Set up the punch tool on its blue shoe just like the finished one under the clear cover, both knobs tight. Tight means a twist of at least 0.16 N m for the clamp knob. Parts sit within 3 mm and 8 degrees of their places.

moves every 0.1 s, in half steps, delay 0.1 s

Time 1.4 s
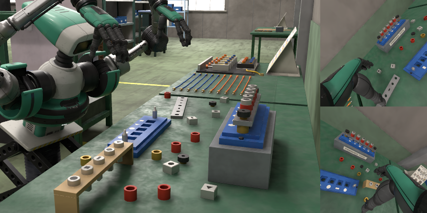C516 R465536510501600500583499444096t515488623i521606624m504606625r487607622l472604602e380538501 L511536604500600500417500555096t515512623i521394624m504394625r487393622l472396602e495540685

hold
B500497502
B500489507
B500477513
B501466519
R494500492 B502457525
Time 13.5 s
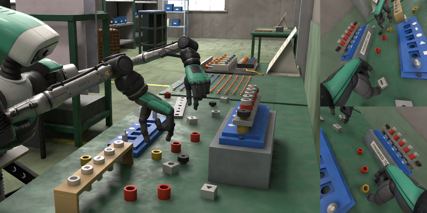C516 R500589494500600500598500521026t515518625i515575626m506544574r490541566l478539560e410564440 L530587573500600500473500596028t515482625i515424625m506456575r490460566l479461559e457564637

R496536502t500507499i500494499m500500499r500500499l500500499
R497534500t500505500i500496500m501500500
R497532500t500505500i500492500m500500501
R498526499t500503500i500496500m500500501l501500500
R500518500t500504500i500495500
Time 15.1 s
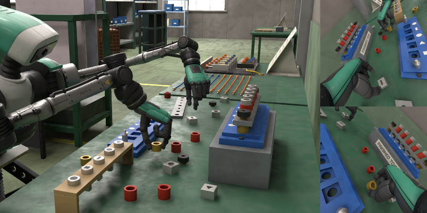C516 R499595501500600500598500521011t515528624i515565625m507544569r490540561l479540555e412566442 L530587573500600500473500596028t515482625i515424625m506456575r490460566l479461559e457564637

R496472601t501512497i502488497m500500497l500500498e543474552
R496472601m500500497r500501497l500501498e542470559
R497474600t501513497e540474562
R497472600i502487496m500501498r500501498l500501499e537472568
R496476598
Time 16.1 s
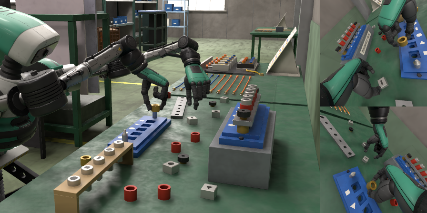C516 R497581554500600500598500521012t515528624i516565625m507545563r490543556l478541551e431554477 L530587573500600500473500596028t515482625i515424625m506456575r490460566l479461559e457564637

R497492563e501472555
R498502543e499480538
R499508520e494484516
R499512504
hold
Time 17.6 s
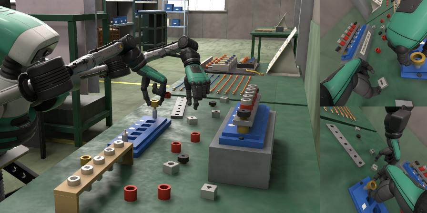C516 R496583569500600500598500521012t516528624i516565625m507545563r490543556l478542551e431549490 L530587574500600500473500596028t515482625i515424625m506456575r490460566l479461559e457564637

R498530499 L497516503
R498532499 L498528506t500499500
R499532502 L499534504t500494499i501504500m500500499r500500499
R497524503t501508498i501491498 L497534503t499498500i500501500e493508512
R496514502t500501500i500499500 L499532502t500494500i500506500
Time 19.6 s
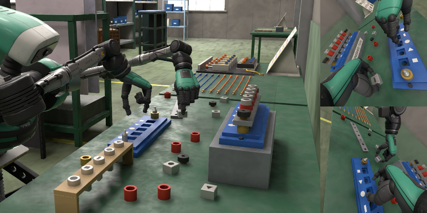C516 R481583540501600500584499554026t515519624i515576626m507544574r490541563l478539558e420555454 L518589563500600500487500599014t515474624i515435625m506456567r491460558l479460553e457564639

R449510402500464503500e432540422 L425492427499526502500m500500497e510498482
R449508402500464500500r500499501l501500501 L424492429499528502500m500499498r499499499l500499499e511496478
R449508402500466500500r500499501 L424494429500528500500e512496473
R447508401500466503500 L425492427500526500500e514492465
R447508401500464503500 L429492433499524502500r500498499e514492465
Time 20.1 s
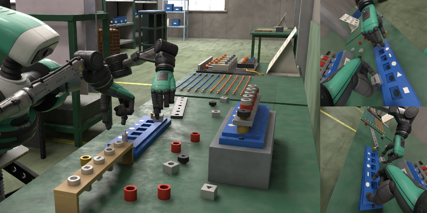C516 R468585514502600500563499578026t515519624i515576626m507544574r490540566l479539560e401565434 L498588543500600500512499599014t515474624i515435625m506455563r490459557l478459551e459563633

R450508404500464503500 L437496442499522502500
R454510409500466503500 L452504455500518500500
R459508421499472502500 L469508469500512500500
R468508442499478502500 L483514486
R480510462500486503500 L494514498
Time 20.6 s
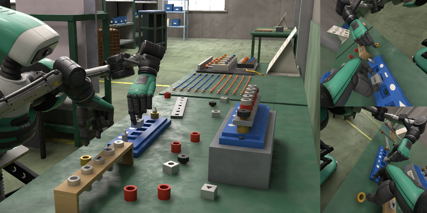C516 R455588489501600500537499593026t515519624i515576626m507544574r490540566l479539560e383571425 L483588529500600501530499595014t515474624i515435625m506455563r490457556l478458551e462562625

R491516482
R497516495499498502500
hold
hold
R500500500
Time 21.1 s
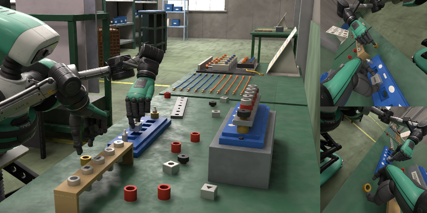C516 R452591484500600500531500595026t515519624i515576626m507544574r490540566l479539560e379573424 L483590529500600500530500595014t515474624i515435625m506455563r490457556l478458551e463563625

Lt501484495
hold
hold
L500502497
L499506494
L499508492
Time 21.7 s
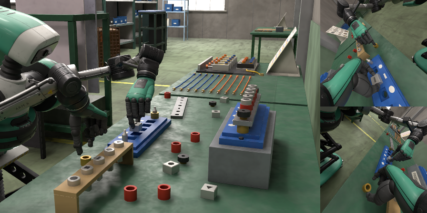C516 R452591484500600500531500595026t515519624i515576626m507544574r490540566l479539560e379573424 L483590528500600500530500595014t515474624i515435625m506455563r490457556l478458551e463563625

L501508493
L501506496
L503506497
L503506497
L500508500
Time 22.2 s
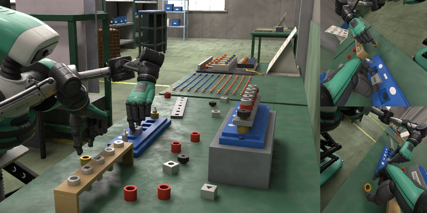C516 R452591484500600500531500595026t515519624i515576626m507544574r490540566l479539560e379573424 L483593527500600501530499595014t515474624i515435625m506455563r490457556l478458551e463564624

L499508502
L499510502t500484496i503516495
L499508502
hold
L498502499
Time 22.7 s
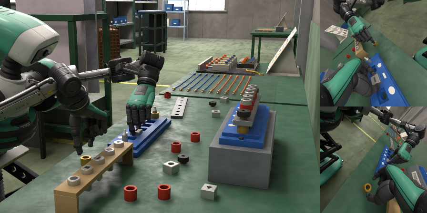C516 R452591484500600500531500595026t515519624i515576626m507544574r490540566l479539560e379573424 L483595527500600500530500595014t515474624i516435625m506455563r490457556l478458551e463566624

hold
L500502500
R500502500t500502500i500497500 Lt500488497i501511497
R498516499t500504500i500495499l500500499 Lt500497499i500503499
R498530499t500502500i500497500l500499500 L500500500t500501500i500499500
R500532500t500506500i500495500l500499500 Lt500501500
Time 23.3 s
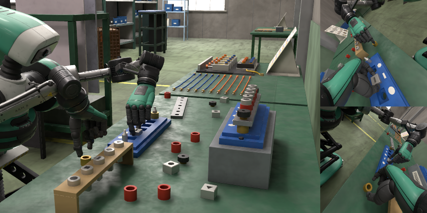C516 R452593484500600500531500595022t515521624i516572625m507544574r490540566l479539559e379574424 L483595527500600500530500595016t515475624i515434625m506455563r490457556l478458551e463566624

R500528500t499509500l500500501 L500496500t500502500i500498500
R498518499t499503500i499495500 L499484502t500502500i500498500
R498510499t500503500i500495500l500501500 L500470503500498500500t500503500i500497500e497484500
R499504502t501500500i500498500 L506462508500494500500t500505500i500493500m500501504r500502504l500500502e496478502
R499502502t501507498i501493498m500500499r500500499l500500498 L517464517500488500500i500493500m500502507r500501503l500501503e493482512
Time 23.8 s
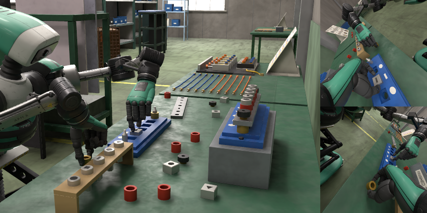C516 R452599484500600500531500595014t515526624i515567626m507544574r490540566l479539560e377575424 L483591527500600500529500596021t515479624i515431625m506455563r490457556l478458551e463564624

Rt501514496i502487496m500500497r500500497l501500497 L532476530500478500500m500502508r500502507l501502506e489490525
R500496500t501517495i502484495e500494500 L543488542500468500500i500497500m500500506l500501503e486494535
R502482501m500500497r500500497l501501497e504490501 L550496550500464500500m500499504r500500504
R506464505m500500497r500500497e513486503 L550498552500462500500m500499503r500500502l500500502
R522448521m500500497l500500498 L552500554500462500500r500500502
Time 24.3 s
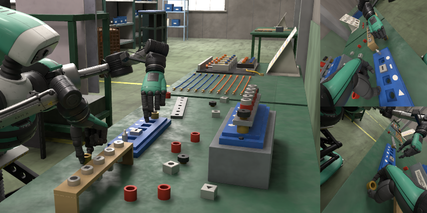C516 R453597484500600500531500595011t515528624i515566625m507544571r490540563l479540556e377574424 L494587537500600500504500600027t515482624i515424625m506456573r490459563l478460556e460561631

R540440539m500500497r500500497l500500498 L553502552500462500500
R559444554 L554502551500462500500r500500502l500500502
R570450563m500500497r500501497l500501498 L553502552500462500500
R568458565 L551500551501462498500
R562466560m500500497r500501498l500501498e574476546 L551500551501462498500l501501501
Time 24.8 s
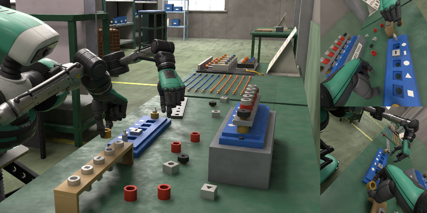C516 R466583497500600500531500595011t515528624i515566625m507544566r490540559l479541553e396570430 L508587551499600500468500595027t515482624i515424625m506456574r490459566l478460559e456562639

R550478547e550476537 L550500550500462500500
R536492532m500501498r500501498l500501498 L551500551500462500500
R519504518 L551500551501464498500e490492512
R506512505 L551502551501464498500
R500510500r499502499 L551500551501462498500
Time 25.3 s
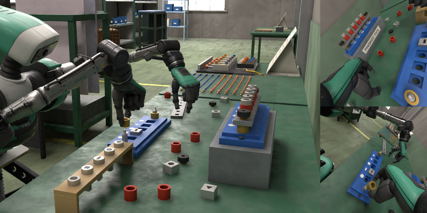C516 R476580506500600500531500595012t515528624i515566625m507545563r490542556l478542551e409565439 L522588565499600500438500578027t515482624i515424625m506456574r490459566l479461560e453561643

L551500551500462500500
L553500552500462500500
L553500552501462498500
L553500549501462498500
L551500548501462498500e505492491
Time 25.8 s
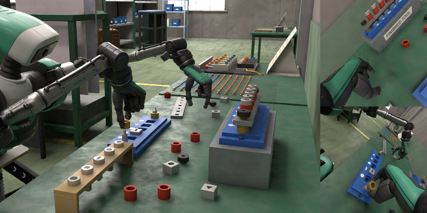C516 R476581506500600500531500595012t515528624i515566625m507545563r490543556l478542551e409566439 L537588580499600500414500551027t515482624i515424625m506456574r490459566l479461560e452561644

L551502551500462500500e503488490
L551500551501462498500
L547498547501466498500
L540502539501470498500
L532504530500476500500
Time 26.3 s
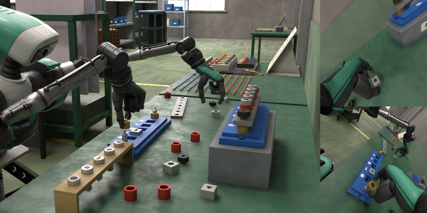C516 R476581506500600500531500595012t515528624i515566625m507545563r490543556l478542551e409566439 L550588593500600500402500520027t515482624i515424625m506456574r490459566l479461560e454559640

L522508521500484500500
L509514511501492498500
L502514504
L500508500
hold
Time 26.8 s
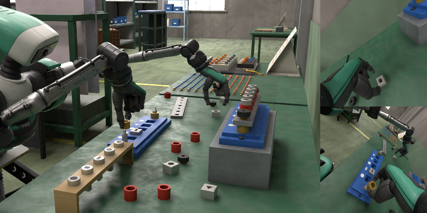C516 R476581506500600500531500595012t515528624i515566625m507545563r490543556l478542551e409566439 L554591597500600500400500510027t515482624i515424625m506456574r490459566l479461560e456560638

L498500499
hold
L499502502t500498500i500502500
R499502502 L498514499t500497500r500500499
R497506500 L497526497t501492499i501507499m500500498r500500497l500499498
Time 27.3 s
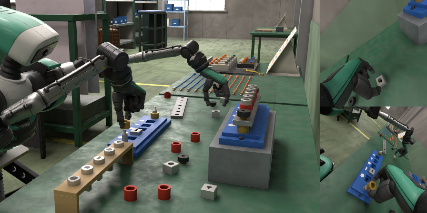C516 R476581506500600500531500595012t515528624i515566625m507545563r490543556l478542551e409566439 L554592597500600500401500510026t515482624i515425625m506456574r490459566l479461560e456560638

R497510500 L497530497499498502500t500496500i500504500m499500500r500501500l500499500
R499512502 L497526497t500492501i500508501m500500501
R499518502 L498516499t500500501i500500501m500500501r500500501l500500501
R499524502 L498510499t500492499i500508499m500500498r500499498l500500499
R497528500 Lt500500499i500502500m500500501r500499500l500501500
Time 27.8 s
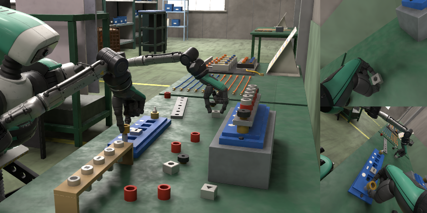C516 R476585506500600500531500595012t515528624i515566625m507545563r490543556l478542551e408567438 L554598596500600499400500509016t515475625i516431626m506456574r490460566l479460560e456562640

R498530499 Lt500493499i500508499m500500499r500500499l500500499
R500530500 L500500500t501488497i501514496m500500497r500500498l500500498
R499524502t501511497i502489497 L500498500t501483496i502518495l501500497
R499516502t500503499i500497499 L499488502m500500497r500500497l501499497
Rt500499500i500501500 L495478496t502483495m500500497r500500497
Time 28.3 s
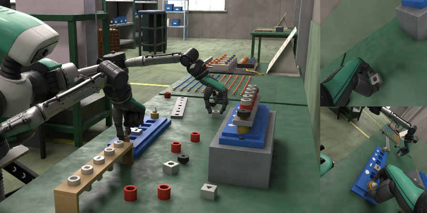C516 R476592506500600500531500595012t515528624i515566625m507545563r490543556l478542551e407571437 L554599596499600499400500509013t515473624i515434625m506456571r490459563l479461557e456563640

Rt500499500i500502500 L481476482501502498500m500500497l500500498
R500498500t500499500i500502500 L466480463501504498500m500500497r500500497l500500498e494488508
R500482500t500498500i500503500 L447484445500504500500e491486511
R500464500t500497500i500503500 L434484432500504500500t501484496m500500497r500499497l500499498e492488509
R501454498t500493500i500507500m500499504r500499502l500499501e503478505 L430486428500506500500e494488508
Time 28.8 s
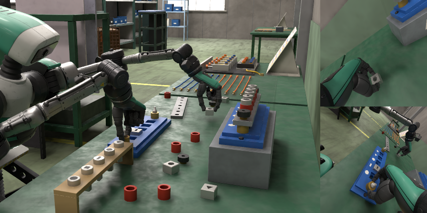C516 R476590506500600500531500595017t515525624i515569625m507545563r490543556l478542551e407571437 L545594586500600500401500512013t515473624i515433625m506456567r491460559l479460554e454560641

R508456491500502500500t500493500i500506500m500500506r500498506l501498505 L428488427500506503500e498490499
R526464472500510500500i500505500m499500506r500498504l500498504 L427484426499506502500m500499498r499499498l500499498e501484496
R544484451500518500500m499500506r500499507l501498506 L428488427500506500500
R562500435500524500500m499499505r500499505 L431486427502506501500
R570510426500528500500m500499504r500499505l501500504e508496506 L429486425500506503500t501485496i503515495r500499499
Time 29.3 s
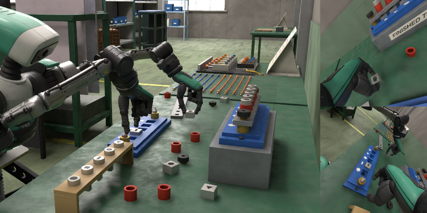C516 R483582499500600500539500592027t514518624i515576625m506544571r490541562l478539556e409567439 L526591567501600500401501517014t515473624i515433625m506455563r490458556l478458551e453557641

R571516424500528500500r500500502l500500502e508494509 L429486425499506502500
R571516424498528499500r500500501 L428484427500506500500t500486496i502515496
R567516429498526499500 L428486427500506500500t501484496
R561516436498524499500 L429490425502506501500t501483495i501516495
R547514450498520499500 L429488425500506503500i502517495e512476455
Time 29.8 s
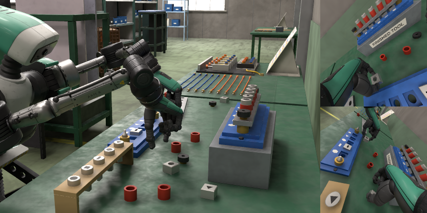C516 R502586479499600501561500579027t514518624i515576625m506543574r490540566l478539559e413566443 L507588546500600500402501522014t515473624i515433625m506455563r490457556l478458551e456553634

R531514466498514499500 L429486425499506502500t502484496e509472452
R517516483 L428486427500506500500i503516495e508474450
R507514495 L430486428500506500500e508476444
R500508500 L433492431500506500500e506478443
L439500436500506500500e506486443
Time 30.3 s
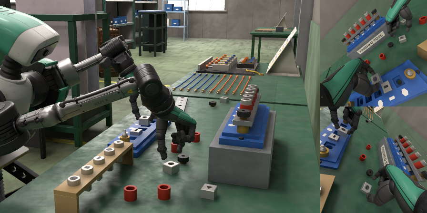C516 R508590473499600501567500574027t514518624i515576625m506543574r490540566l478539559e416567445 L488584526500600500404500527014t515473624i516434625m506455563r490457556l478458551e459546620

L453512450e504492454
L467526467499504502500e506504471
L484526484499502502500e505506488
R499498502 L495518496
L499510502
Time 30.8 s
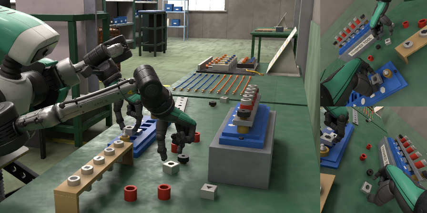C516 R508590473500600500567500574027t514518624i515576625m506543574r490540566l478539559e415567445 L479589516500600500405500530014t515473624i516434625m506455563r490457556l478458551e460545610

hold
hold
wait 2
L500502500500498500500
L503504500
L504506501
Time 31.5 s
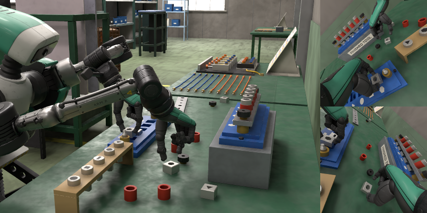C516 R508590473500600500567500574027t514518624i515576625m506543574r490540566l478539559e415567445 L479591516500600499405500530014t515473624i516434625m506455563r490457556l478458551e460545610

L504506501
L503506503
L503506503
L499508502
L497510500
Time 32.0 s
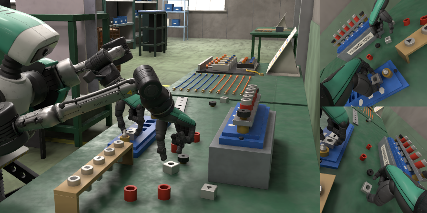C516 R508590473500600500567500574027t514518624i515576625m506543574r490540566l478539559e415567445 L480592516500600499404500529014t515473624i516434625m506455563r490457556l478458551e461546610

L500512500
L500508500
L499504502
hold
hold
